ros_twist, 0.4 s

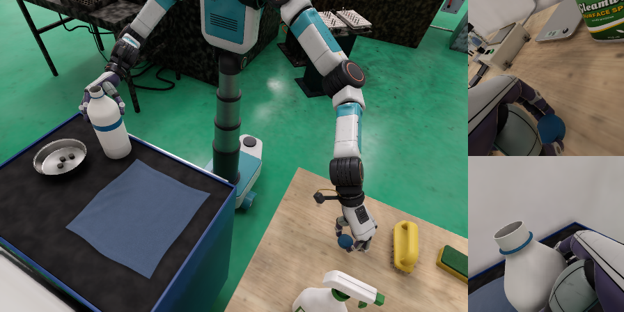R 588 -105 218, 54 68 -50, 78 -63 0, 80, tips 15 0 123, 21 97 121, 4 93 123, -13 91 119, -28 92 103. L 509 666 42, 0 1 -100, -51 -86 0, 32, tips 15 -22 121, 24 -68 123, 6 -69 122, -8 -29 65, -17 -31 57. Camera 978 517 779, -60 -28 -75, -48 88 5

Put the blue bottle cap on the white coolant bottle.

right_twist: {linear: {x: 0.000, y: 0.000, z: 0.000}, angular: {x: 0.00, y: 0.00, z: 0.00}}
right_gripper: {position: 0.066}
right_thumb: {thumb_x: 0.000, thumb_y: 0.000, thumb_z: 0.000}
right_index: {index_x: 0.000, index_y: 0.000, index_z: 0.000}
right_middle: {middle_x: 0.000, middle_y: 0.000, middle_z: 0.000}
right_ring: {ring_x: 0.000, ring_y: 0.000, ring_z: 0.000}
right_little: {little_x: 0.000, little_y: 0.000, little_z: 0.000}
left_twist: {linear: {x: 0.005, y: -0.084, z: 0.208}, angular: {x: -0.01, y: -0.07, z: -0.02}}
left_gripper: {position: 0.017}
left_thumb: {thumb_x: 0.002, thumb_y: -0.019, thumb_z: -0.008}
left_index: {index_x: -0.002, index_y: 0.012, index_z: -0.002}
left_middle: {middle_x: -0.001, middle_y: 0.009, middle_z: -0.004}
left_ring: {ring_x: -0.002, ring_y: 0.001, ring_z: -0.002}
left_little: {little_x: 0.000, little_y: -0.001, little_z: -0.002}
